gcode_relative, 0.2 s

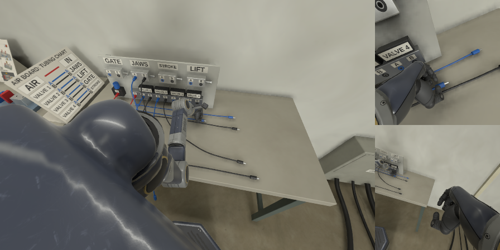R 381 -475 1271, 1 45 -90, 82 51 26, 10, tips 17 29 106, 18 64 108, 6 44 74, -10 40 66, -21 39 59. L 525 458 865, 21 -29 -93, -81 -59 0, 4, tips 18 -33 105, 18 -61 106, 6 -44 73, -10 -41 65, -21 -39 59. Base. Head 50 50. Camera 82 57 1516, 41 49 -77, 77 -64 0

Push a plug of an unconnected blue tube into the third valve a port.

T1 G91 G1 X0.0 Y0.0 Z0.0 A0.0 B0.0 C0.0 S9.4
T2 G91 G1 X0.7 Y1.1 Z-9.4 A0.0 B0.0 C0.0 S7.0
T2 M100 (thumb) -1.0 6.8 3.2
T2 M100 (index) -0.6 -6.1 3.1
T2 M100 (middle) 0.0 -0.1 2.1
T2 M100 (ring) 0.0 0.0 2.1
T2 M100 (little) -0.2 0.2 2.6
